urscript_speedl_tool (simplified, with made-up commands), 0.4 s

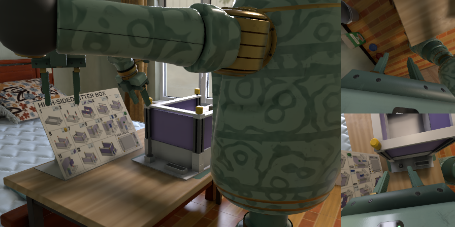R -107 226 1131, 30 87 39, 79 0 -61, 50. L -246 134 699, 0 100 0, 96 0 28, 51. Base. Camera 1265, 0 23 97, 100 0 0

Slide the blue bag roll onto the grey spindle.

right: speedl(in_tool([0.055, 0.021, -0.068, 0.32, 0.01, -0.56]), a=5)
right: rq_move(132)
left: speedl(in_tool([0.000, 0.000, 0.000, 0.00, 0.00, 0.00]), a=5)
left: rq_move(137)
set_base([0.000, 0.000, 0.000])
